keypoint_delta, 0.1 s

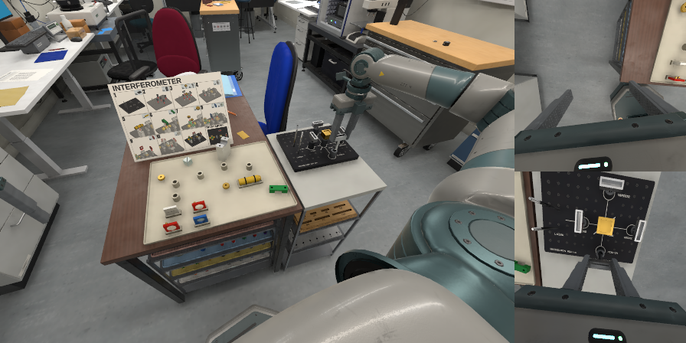R 312 474 607, 0 100 0, 96 0 26, 48. L -541 401 192, 0 100 0, 87 0 50, 128. Camera 1338, 0 74 67, 100 0 0

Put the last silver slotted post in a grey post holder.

R500503502510500502491500497 L500500500
